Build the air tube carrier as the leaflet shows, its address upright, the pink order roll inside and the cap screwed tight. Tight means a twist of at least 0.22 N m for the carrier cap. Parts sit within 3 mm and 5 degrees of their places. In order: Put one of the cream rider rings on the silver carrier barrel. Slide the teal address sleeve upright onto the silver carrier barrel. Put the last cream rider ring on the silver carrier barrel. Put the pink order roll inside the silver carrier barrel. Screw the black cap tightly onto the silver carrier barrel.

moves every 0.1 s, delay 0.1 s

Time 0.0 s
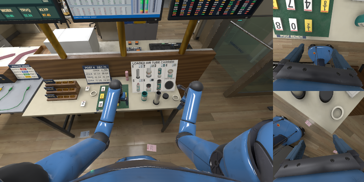C553 R589683355499600506565496576094e564650280 L468683356501600504600499494094e453646279

hold
R501501502502501502500 L501500500500496499500
R504504507505502504495 L503500501501489499500
R508509514510504508500 L506499503501477497500
R512514521516507513491 L510499505502464495500
R515516525520509517500 L512500506502456493500
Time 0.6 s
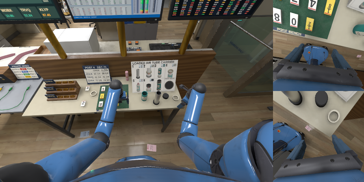C553 R591686360490598518569494572085e565650279 L470683357504600506598495519094e453646279

R516516527521509519496 L514500506501452492500
R516515527520509519500 L514499506500451491500
R516515526519508520500 L514499507499450490500
R513512521516506517500 L514500507498450489500
R510507515512505511500 L513500507497451489500
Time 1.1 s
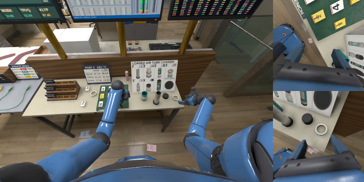C553 R599695374464577553581498558081e573649278 L478683361511598513542483589094e454647278

R506503508507503506500 L513499506497451488500
R502501502502501502503 L513499506496451487500
L513499506495451486500
L513499506494451486500
R500500500500500500496 L513500506493452485500
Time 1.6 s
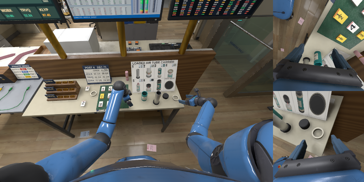C553 R601696377460569560583500555084e576647279 L485683365520596520450492586094e455647278

L514500507493452484497
L514499507492453484500
R500499500500500500506 L514499506491453483495
L513499506491453482506
L513499506490454481500
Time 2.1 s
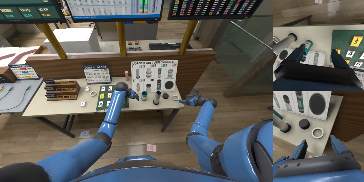C553 R601696377460569560583500555080e576647279 L493683368527592527404524513089e456647278

L513499506489454481500
L513499507488455480496
L514499507487456479500
L514498507487456479494
L513499506486456479500
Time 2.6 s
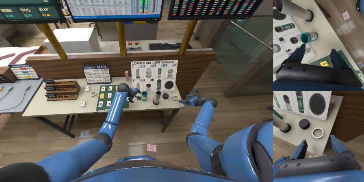C553 R601696377460569560583500555080e576647279 L500683372535587533443548433083e457647278

L513499506485457477500
L513498506485458476500
L513498506484458476495
L513500506483460477500
L513499506483462477500
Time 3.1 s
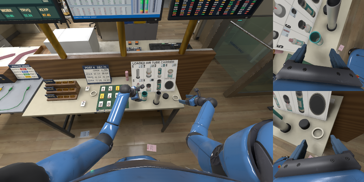C553 R601696377460569560583500555080e576647279 L507682376542581540530529409078e458647277

L510498505487469481500
L506499503491480487500
L503500501495489493500
L501499501498496497500
hold
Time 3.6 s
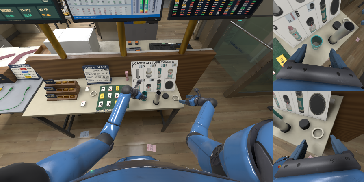C553 R601696377460569560583500555080e576647279 L511682378545578543569500428078e458646278

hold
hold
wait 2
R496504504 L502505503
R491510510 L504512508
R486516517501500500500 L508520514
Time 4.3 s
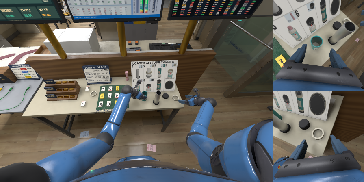C553 R600698379460569560583500555080e576647280 L512683379546578543569500428078e459646278

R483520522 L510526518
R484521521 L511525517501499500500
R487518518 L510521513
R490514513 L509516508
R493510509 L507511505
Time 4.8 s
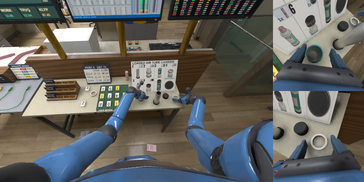C553 R592708389460569560583500556080e576644287 L517696387545578544569500428078e462641286

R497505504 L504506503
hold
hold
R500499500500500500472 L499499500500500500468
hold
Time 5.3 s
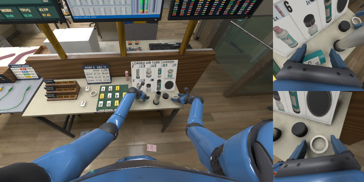C553 R591710391460569561583500555080e577642290 L519698388545578544569500428078e464639289

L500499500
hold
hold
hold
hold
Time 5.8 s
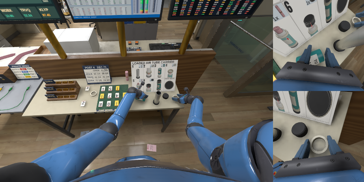C553 R591710391460569561583500555058e577642290 L519698388545578544569500428046e464639289

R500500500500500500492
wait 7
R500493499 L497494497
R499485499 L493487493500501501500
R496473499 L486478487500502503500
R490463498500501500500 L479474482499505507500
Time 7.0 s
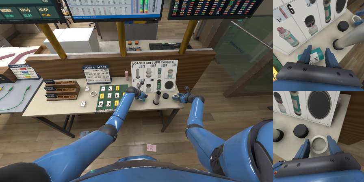C553 R591706390460569560583500555058e576643289 L516694386545578543569501427046e463640286

R479458496500503500500 L475483479497510513500
R468458495500504500500 L473495479495515520504
R463459494500504500500 L472503481494518523500
R462460494500504501500 L473507482492520523515
R461461494500504501500 L473509481490521522500
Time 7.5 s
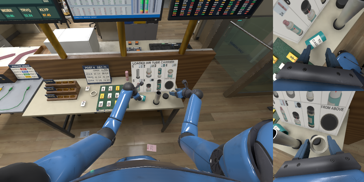C553 R577683388465569563587499550058e567649279 L503689376527592529547514413057e461643283

R460461494500505501500 L473508481490521521515
R459462493500505501500 L473506481489521520500
R457467491500505500500 L474506481488520518507
R458483489500505500500 L480504486490516514500
R461499488501504501500 L487503491493511509500
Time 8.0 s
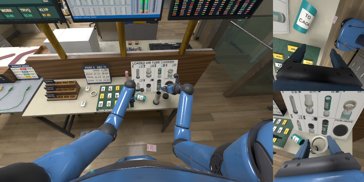C553 R554664384471569566591499541058e558652273 L488693366498600505507505400082e462640288

R473509490501503501500 L494501496496505504500
R485510494 L499500498
R493506497
hold
hold
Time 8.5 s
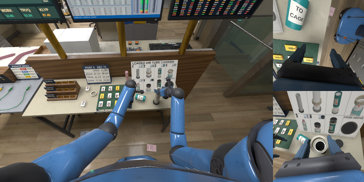C553 R544668380473569568593500537058e554654265 L486694364493600500500500400082e463639289

hold
hold
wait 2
R501505500500501500500
R501510500
R500513499
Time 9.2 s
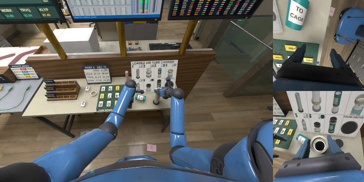C553 R544669380473569568593500537058e554654265 L486694364493600500500500400082e463639289

R500515499
R500521499
R500528499
R500532500
R501534500
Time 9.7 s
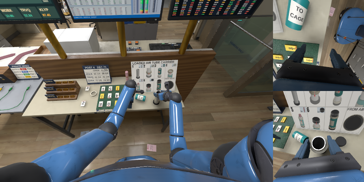C553 R544681380473569568593500537058e554655262 L486694364493600500500500400082e463639289

R501535499
R500535499
R500535499
R500532499
R500523500
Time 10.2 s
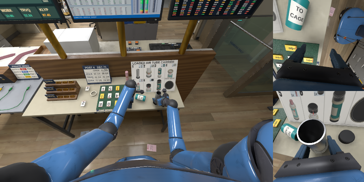C553 R544700380473569568593500537058e553655261 L486694364493600500500500400082e463639289

R500514500499500500518
R500507499
hold
hold
hold
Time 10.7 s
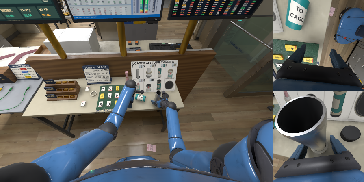C553 R544706380473569567593500537076e553655261 L486694364493600500500500400082e463639289

hold
R503499494
R506497485
R510495473
R515490465500498499500
R519477466498494498500
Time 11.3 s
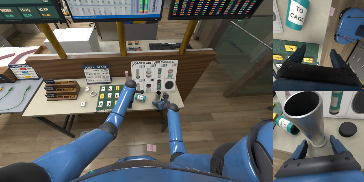C553 R547705373473569567593501537076e553656255 L486694364493600500500500400082e463639289

R520463475496491497500
R520455492494488496500
R519452508493485496504
R516455522493485496500
R513461529493486496500
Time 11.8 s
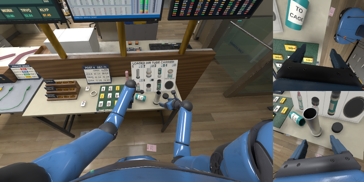C553 R557685365466575556585499553076e555656257 L486694364493600500500500400082e463639289

R509471525495490497500
R506481515498494498497
R503490506499497499500
hold
hold
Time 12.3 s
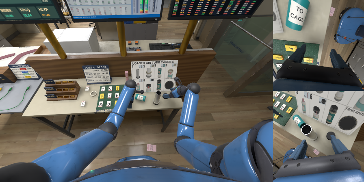C553 R562672374461581544575499566080e561651276 L486694364493600500500500400082e463639289

hold
L500500501
hold
hold
hold
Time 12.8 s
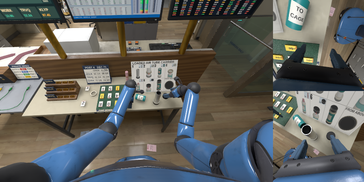C553 R562672374461581544575499566077e561651276 L486694364493600500500500400082e463639289

B500500499
B504504493
B511510481
B519517468
B524522458
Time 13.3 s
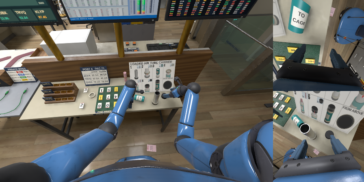C553 R561672375461581545575499566077e561651278 L486693365493600500500500400082e462639289

B528526452
B530527449
B530526449
B527523453
B522519462
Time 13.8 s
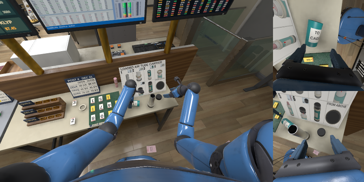C553 R562672374462581544575499566077e563651276 L487694364493600500500500400082e464639287

B515513474
B507507486
hold
hold
hold
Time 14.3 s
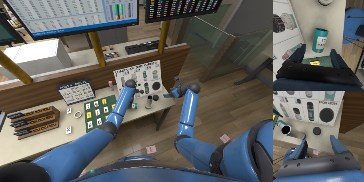C553 R562672374462581544575499566077e562651276 L486694364493600500500500400082e463639289

hold
hold
L501508501
L503515500500499500500
L504521499
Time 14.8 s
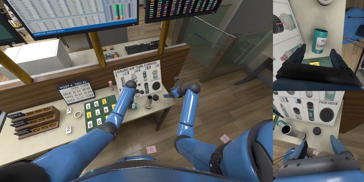C553 R562672374462581544575499566077e562651276 L487696364493600500500500400082e463639289

L504525500500499500500
L504524500
L503521500
L501518500
L501514500
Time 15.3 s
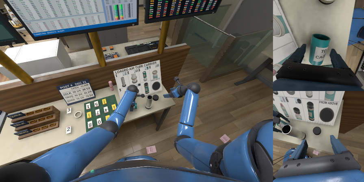C553 R562672375461581544575499566077e561651277 L488709364493600499501499400082e464637291

L501507500
hold
L500500499
L499500499500500500464
hold
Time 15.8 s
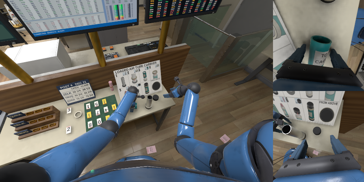C553 R562672375461581544575499566077e561651277 L489711364493600500501500400082e465637291

hold
hold
hold
hold
hold
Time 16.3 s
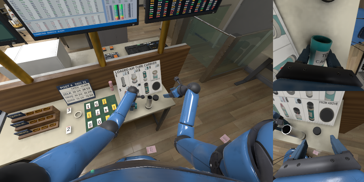C553 R562672375461581544575499566077e561651277 L488711364493600500501500400053e465637291

L500500500500500500492
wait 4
L499493500
L497485500
L497473500502499497500
L499464499503498494500
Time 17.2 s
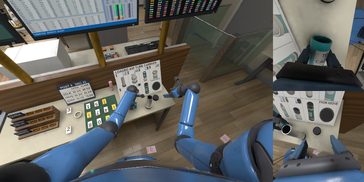C553 R562672374461581544575499566077e561651276 L488707364494600500502500400053e464638290

L508461500507495488500
L519462503510492481500
L525465504511492477500
L528467504512492475500
L529467504511491474500
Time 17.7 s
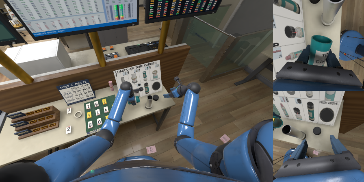C553 R562672375461581544575499566077e561651277 L496687366523596518515514402053e459644282

L529466504510491473500
L528466504510492473500
L528467503510493473500
L528467503509494472500
L527469503508494471500
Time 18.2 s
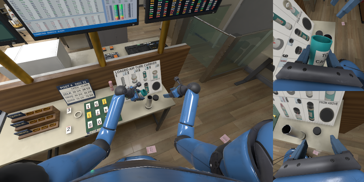C553 R562672375461581544575499566077e561651277 L512669368561568540539518410053e454650271

L527472503508495471500
L527477502508496472500
L526489501507497472500
L523500501506498473500
L517506501505499480500
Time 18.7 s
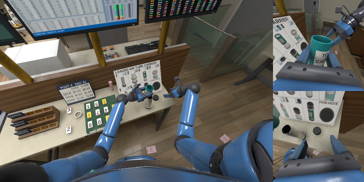C553 R562672375461581544575499566077e561651277 L526657369582523552552505415053e453652263

L510508501503499488500
L505505501501499494500
hold
hold
L500500499
hold
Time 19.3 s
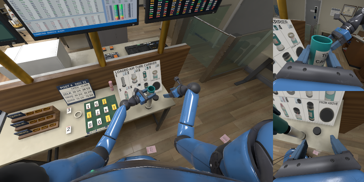C553 R562672375461581544575499566077e561651277 L530660369584507554554500416053e454652263

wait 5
L501499499
hold
hold
hold
L500505500501500500500
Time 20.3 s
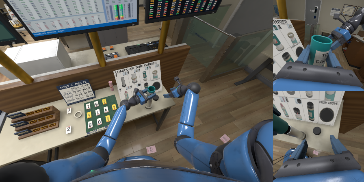C553 R562672375461581544575499566077e561651277 L530660369584507554554500416053e454652262

L500510499
L500512499
L500513499
L500515500
L500518500
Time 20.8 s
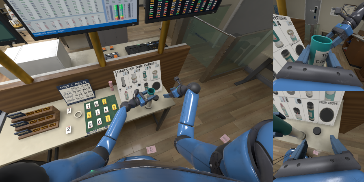C553 R562672375461581544575499566077e561651277 L530666369584507554554500416053e454652263

L500522500
L500525500
L500526500
L500527500
L500527500
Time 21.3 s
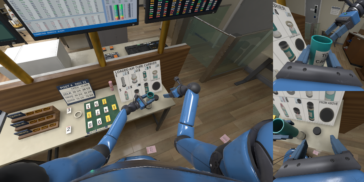C553 R562672375462581544575499566077e561651277 L530679369584507554554500416053e455651265

L500526499
L500525500
L500524500
L500519500
L500513499500500500523
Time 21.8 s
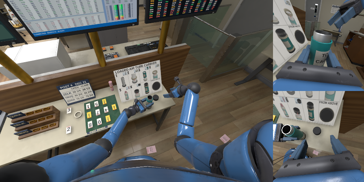C553 R562672375462581544575499566077e561651277 L530693369584506554554500416053e457649272

hold
hold
L500500500
hold
L500500500
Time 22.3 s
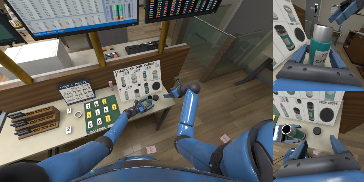C553 R562672375461581544575499566077e561651277 L530695369584506554554500416076e458648275

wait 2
L494499496
L486499490
L475498483
L466497479500500501500
L456497480498500502500
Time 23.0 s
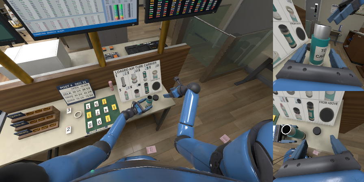C553 R562672374461581544575499566077e561651276 L524695365584507554554500416076e454651267

L449498484497500504504
L445500488496500506500
L442501492495500507500
L440501493494499508500
L440501493494499509500
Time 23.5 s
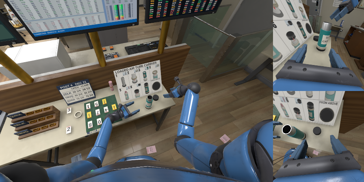C553 R562672375461581544575499566077e561651277 L496694357583518553554500416079e445655251

L440501493494500509500
L439502493494500508500
L439501493494499508500
L439501493494499509503
L440501493494500509500
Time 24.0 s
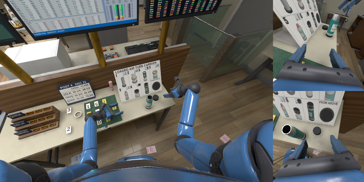C553 R562672375461581544575499566077e561651277 L463695352577537552556499417080e442655248

L439501493494500508500
L439500493494499508500
L439501493494499509496
L438501493494500509500
L438500493494500509500
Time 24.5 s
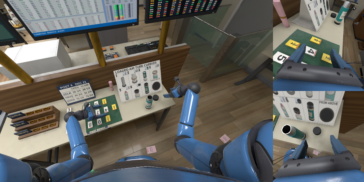C553 R562672375461581544575499566077e561651277 L430696348569554548557499418083e434654255

L438500492494499509506
L438500492494500509500
L438500493494500509500
L438500493494499509500
L440500492495499509500
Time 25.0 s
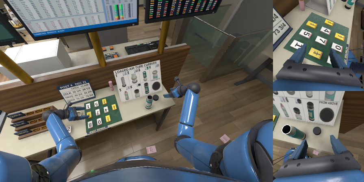C553 R562672375461581544575499566077e561651277 L396696343559569542558499419079e419649264

L445499493495500508504
L459499495496500506500
L474499497498500505497
L488500498499500503500
hold
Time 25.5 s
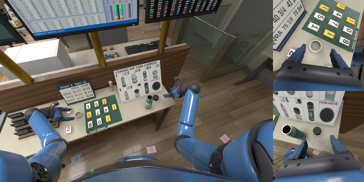C553 R562672375462581544575499566077e562651277 L371696340550579536559500420083e405641270

hold
hold
L500499501
hold
hold
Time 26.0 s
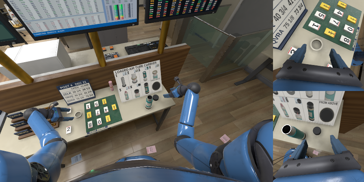C553 R562672375461581544575499566077e561651277 L370696340549580536559500420080e405640270

hold
L503505503
L505511506
L508517510
L510521512500499499500
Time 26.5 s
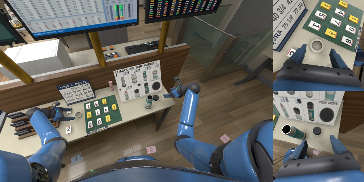C553 R562672375461581544575499566077e561651277 L372699342549579536559500419080e405640271

L511522512
L510519510
L508514507
L507510504
L504505502
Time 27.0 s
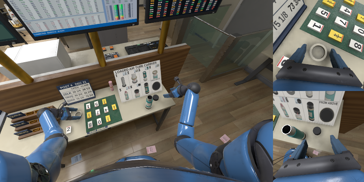C553 R562672374462581544575499566077e561651276 L377710347549579536560499420080e405638275

hold
hold
L500500499500500500473
hold
hold
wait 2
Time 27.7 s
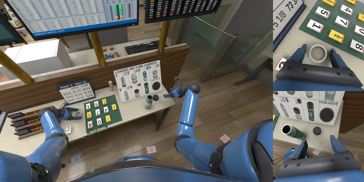C553 R562672375461581544575499566077e561651277 L378711347549579536560499420073e405638275

hold
hold
L500500500500500500493
L500500500500500500504
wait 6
L500493500
L501485500
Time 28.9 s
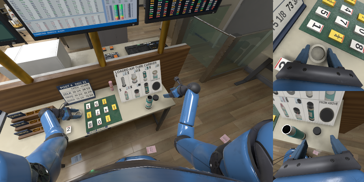C553 R562672375461581544575499566077e561651277 L378710347549579536560499420058e405638275

L508474502
L518467503
L533469504500501500500
L547476506
L554480507
